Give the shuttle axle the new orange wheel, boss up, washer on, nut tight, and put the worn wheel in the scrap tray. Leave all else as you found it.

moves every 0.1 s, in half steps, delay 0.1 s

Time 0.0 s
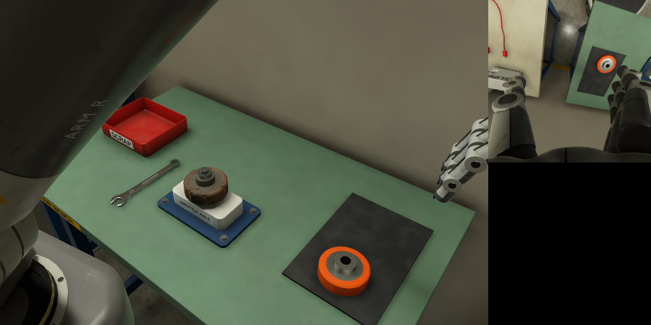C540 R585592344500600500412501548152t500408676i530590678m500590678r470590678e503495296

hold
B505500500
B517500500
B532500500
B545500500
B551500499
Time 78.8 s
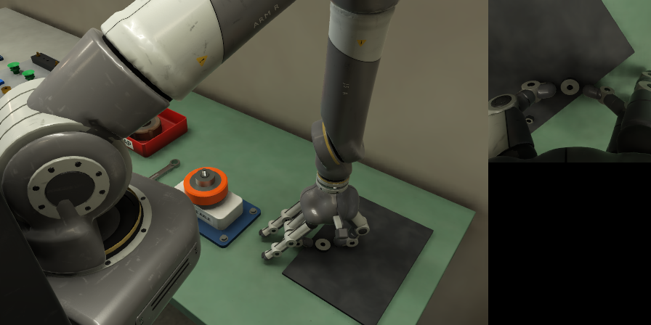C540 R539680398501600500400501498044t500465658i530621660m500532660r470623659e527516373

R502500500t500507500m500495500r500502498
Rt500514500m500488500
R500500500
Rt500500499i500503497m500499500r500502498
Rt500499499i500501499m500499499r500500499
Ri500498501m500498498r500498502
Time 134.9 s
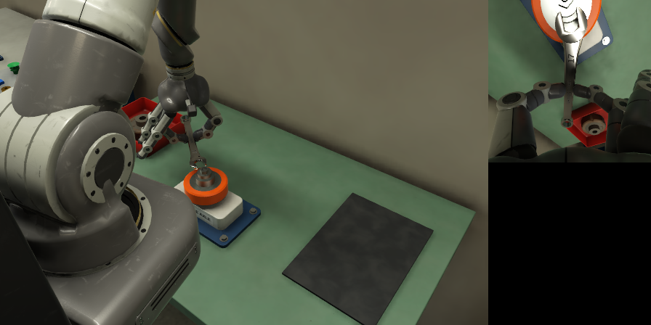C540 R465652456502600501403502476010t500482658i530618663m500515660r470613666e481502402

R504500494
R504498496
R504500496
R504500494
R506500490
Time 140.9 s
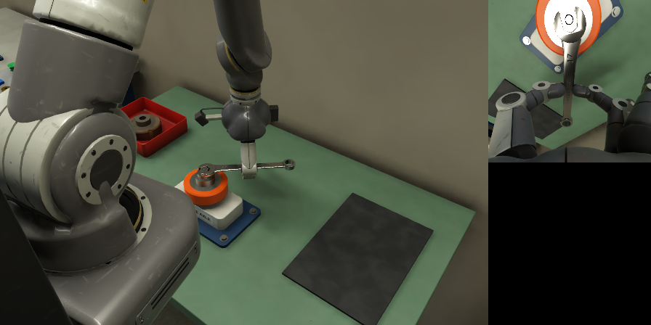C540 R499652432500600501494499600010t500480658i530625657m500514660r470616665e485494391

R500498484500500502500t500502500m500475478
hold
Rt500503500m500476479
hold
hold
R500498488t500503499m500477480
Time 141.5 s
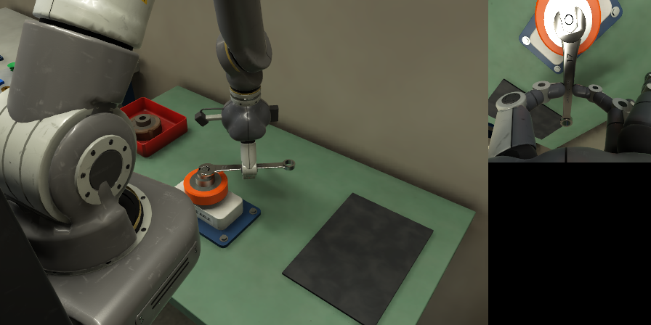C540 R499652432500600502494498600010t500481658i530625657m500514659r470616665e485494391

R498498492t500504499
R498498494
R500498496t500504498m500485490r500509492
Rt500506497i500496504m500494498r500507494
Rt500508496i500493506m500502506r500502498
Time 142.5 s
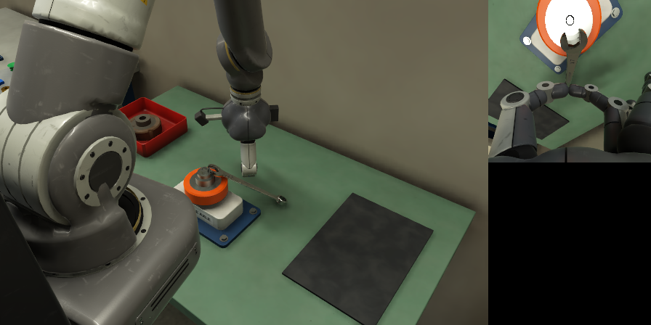C540 R499652432500600502493498600000t500486658i530624657m500507659r470618663e486494391

Rt500504498i500496504m500494497r500504497
Rt500506496i500493506m500489494r500499500
Rt500508495i500493506m500489493r500495504
Ri500492506m500490494r500492506
Rt500507496i500492506m500490494r500492506
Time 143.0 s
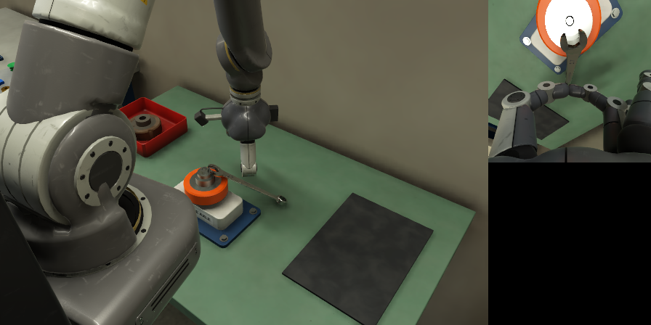C540 R499652432500600502493498600000t500488658i530619662m500506659r470617664e485494391

Ri500492506r500492505
Ri500492505r500492505
R500498500i500493504m500490495r500494504
R500488500t500502498i500500499m500496497r500501499
R500480500498500500500t500494499i500511492m500508500r500512492
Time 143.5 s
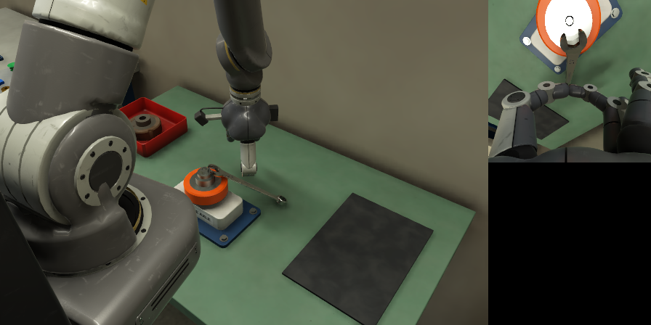C540 R499652432500600502493498600000t500488658i530607670m500506659r470606671e485494391

R508480498496500500500t500488501i500515489m500516501r500514490
R514488498t500488502r500514490
R512496498t500492500i500508494
Rt500496500i500505496
Rm500502500r500504496
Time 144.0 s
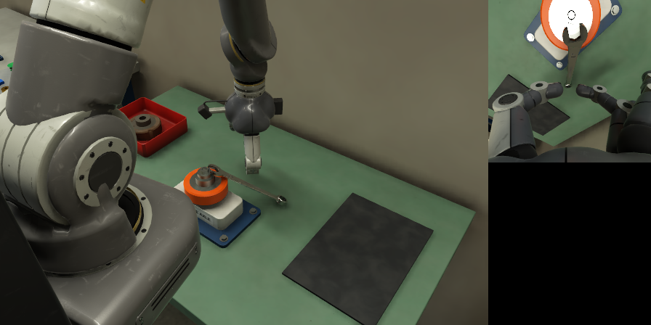C540 R501648431499600500493500600021t500477658i530623658m500521660r470621660e485492388

hold
R500502500498500502500t500501500m500499500
R506510500494500514500t500501500m500499500
R510518504491500530500e576538498
R514528506489500538500e594556499
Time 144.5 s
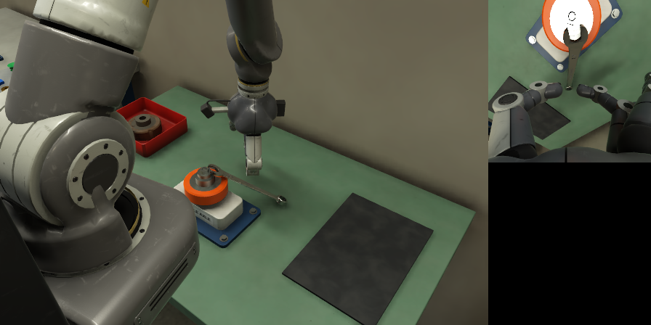C540 R501650431493600497493503600022t500476658i530624657m500522660r470625657e489493388

R512534506489498540500
R510536506489500540500
R512536508491500538500
R512532508491500538500
R508526506491500536500
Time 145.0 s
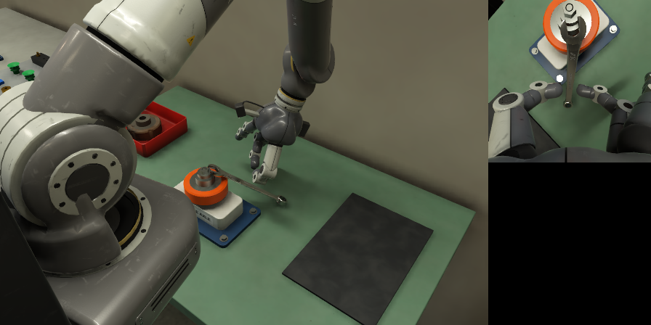C540 R504659433458590486490510599022t500476658i530624657m500521660r470625657e512512390

R504514502495502524500
hold
R498500498500500500500
R498500500
R500502500
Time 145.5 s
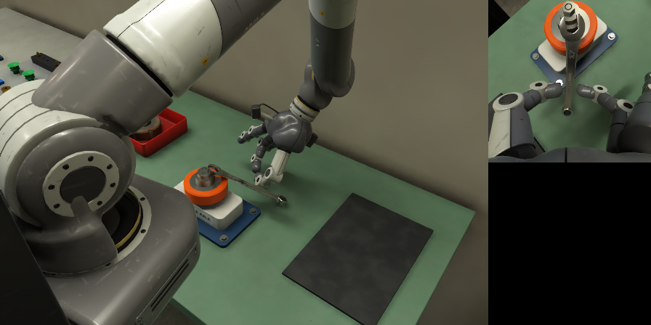C540 R504661433446582483488512599022t500476658i530624657m500521660r470625657e521524390

R496510498500498500500
R488518498
R482524499500498500500
R482526499
R486522496
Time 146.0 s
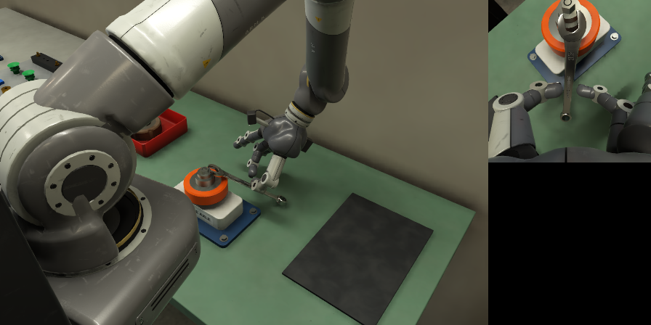C540 R502665433446582482487512598022t500476658i530624657m500521660r470625657e521526392

R490516496
R496508498
hold
R500500500
Rt500504500m500495500
hold
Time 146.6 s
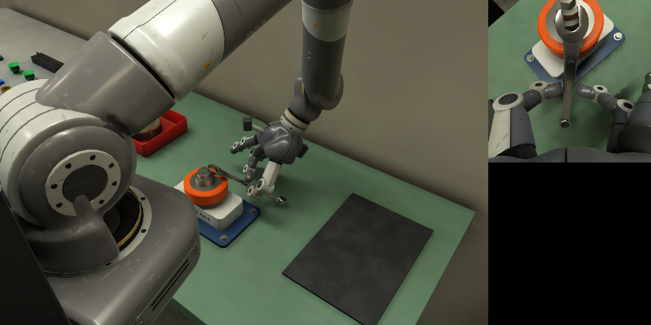C540 R500668433446582482487512598022t500476658i530624657m500521660r470625657e521528393

Rt500504500m500495500
Rt500499500m500495500
Rt500499500m500499500
Rt500502499i500498502m500496498r500498502
Rt500505497i500493506m500493495r500494505
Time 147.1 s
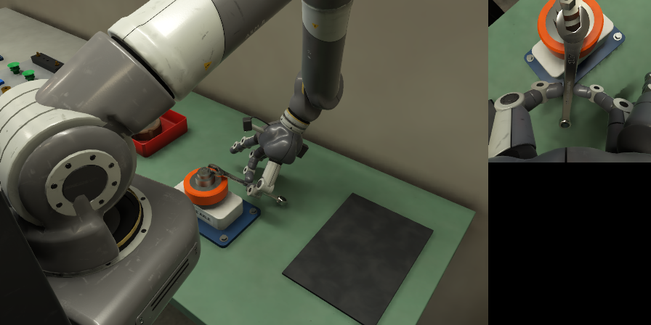C540 R500668433446582482487512598015t500478658i530624657m500516660r470625657e521528393

Rt500507496i500493506m500490494r500493506
Ri500492506r500492506
Rt500504499i500492506m500494499r500492506
R502500498t500502500i500492506m500498500r500492506
Ri500492505r500494505
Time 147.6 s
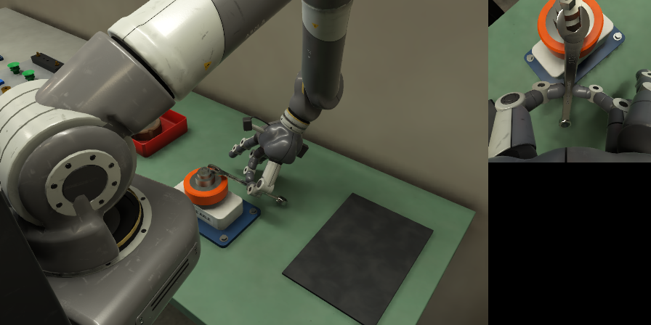C540 R500668433446582482487512598010t500481657i530615664m500514658r470616664e521528393

R500500500i500496502m500497499
R500500500i500500499r500499501
Ri500503498r500501499
R502498498
hold
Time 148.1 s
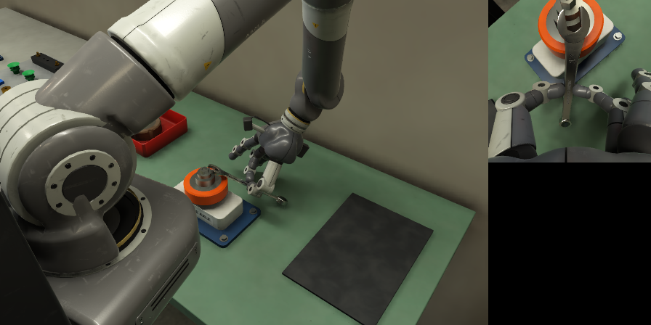C540 R500668432446582482487512598011t500481657i530610667m500515659r470611668e521528393

Rt500503499i500501500m500496498
hold
hold
R500498502
R502496502m500495498
hold
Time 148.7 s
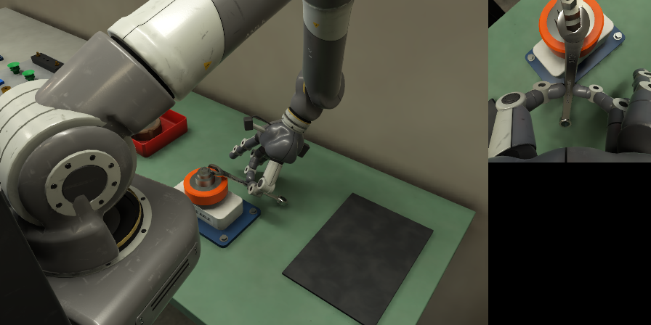C540 R500668432446582482487512598010t500481657i530612667m500515660r470611667e521528393

R502494500
R508486502
R512480504500500498500
R510476504504500490500
R506476502505500480500
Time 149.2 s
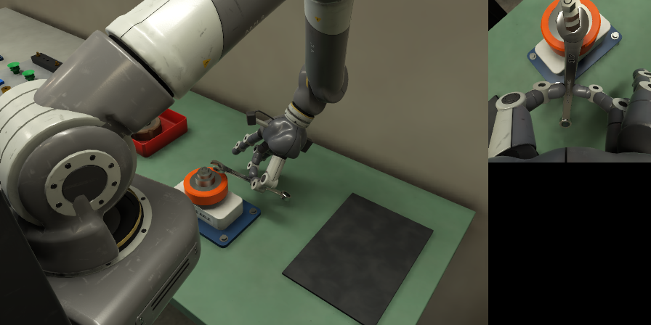C540 R503664433447583483487512598010t500481657i530612667m500515660r470611667e521526392

R504470500507500476500
R504466500507500476500
R506464502507500474500
R508464502507500474500
R506464502507498476500
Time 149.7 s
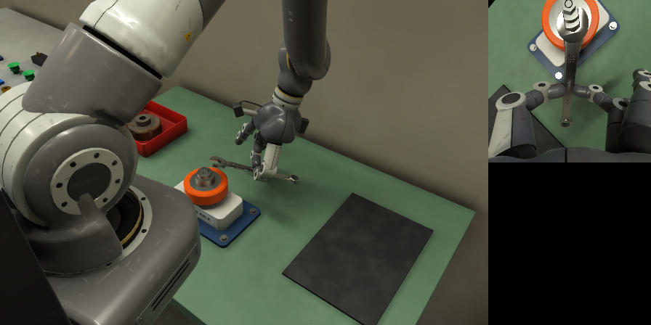C540 R505656434468594489490508599010t500481657i530612667m500514660r470612667e510510390

R504464502507498476500
R506464502507500474500
R506464502507500474500
R504470500507500474500
R504478500507500476500
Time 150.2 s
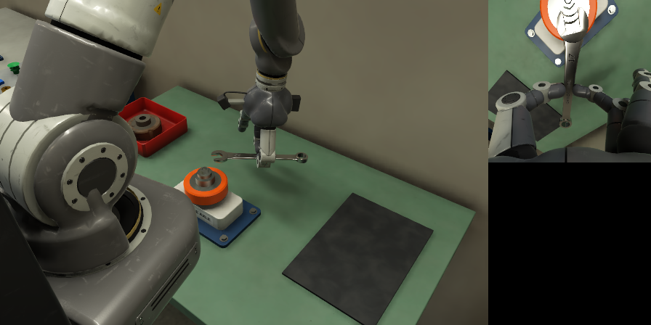C540 R507647434491600497491502600010t500481657i530612667m500514660r470612667e495496387

R502486500504500486500
hold
hold
hold
R488500502500496500500
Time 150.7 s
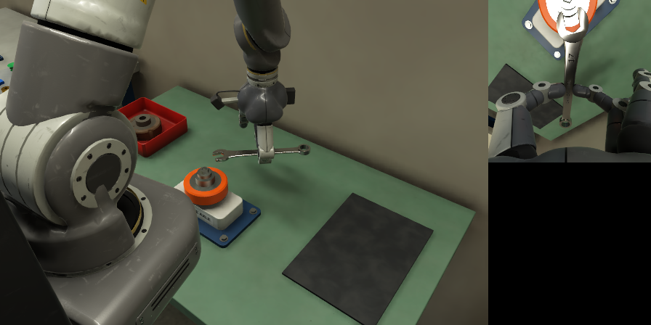C540 R507644434500600500491500600010t500481657i530612667m500514660r470612667e487491387

R474500509500492500500
R450500515500484500500
R429498520500478500500
R411498525500474500500
R401500527500472500500
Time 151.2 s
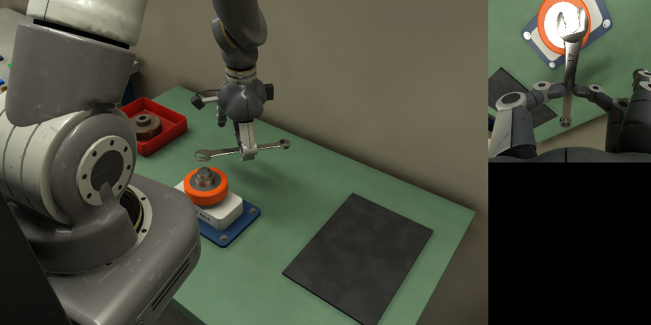C540 R495644438500600500478500597010t500481657i530612667m500514660r470612667e483491389

R397502527500470500500
R397500527500468500500
R395500529500468500500
R393500531500470500500
R397500529500470502500
